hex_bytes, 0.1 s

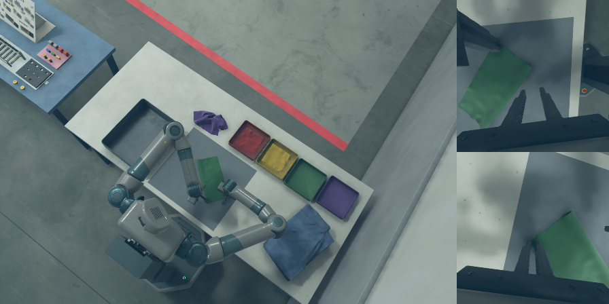R 96 2162 487, -4 100 2, -87 -4 49, 13. L -79 2118 474, 5 99 9, -49 10 -87, 37. Base. Camera 2976, 5 94 34, 100 -5 0

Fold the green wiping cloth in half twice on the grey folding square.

8008087FF800800800ECF800800800800800800B56800800800
